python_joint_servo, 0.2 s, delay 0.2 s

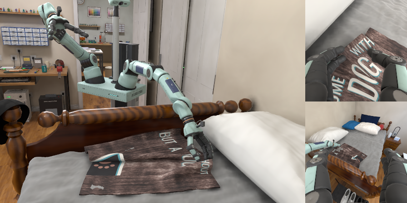R joints -10 52 56 51 -38 54 44, 710 242 1450, 30 87 -39, 94 -33 0, 152, tips 0 -92 177, 15 91 178, -15 91 178. L joints 49 63 -12 35 -14 23 113, 616 985 926, 41 60 -69, 91 -34 25, 65, tips 0 44 177, 15 -42 178, -15 -43 178. Torso joints 578. Camera 1598 1186 1526, -85 -42 -32, -46 89 5
right.servo_j([-0.166, 0.906, 0.974, 0.898, -0.662, 0.942, 0.772])
right.gripper.move(0.152)
right.move_thumb(0.000, -0.092, 0.177)
right.move_index(0.015, 0.091, 0.178)
right.move_middle(-0.015, 0.091, 0.178)
left.servo_j([0.860, 1.098, -0.206, 0.618, -0.243, 0.394, 1.965])
left.gripper.move(0.065)
left.move_thumb(0.000, 0.044, 0.177)
left.move_index(0.015, -0.042, 0.178)
left.move_middle(-0.015, -0.043, 0.178)
torso.move(0.578)

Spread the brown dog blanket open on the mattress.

right.servo_j([-0.167, 0.906, 0.973, 0.896, -0.662, 0.943, 0.772])
right.move_index(0.015, 0.090, 0.178)
left.servo_j([0.855, 1.063, -0.192, 0.611, -0.271, 0.655, 1.849])
left.gripper.move(0.069)
left.move_thumb(0.000, 0.045, 0.176)
left.move_index(0.015, -0.043, 0.178)
left.move_middle(-0.015, -0.051, 0.179)
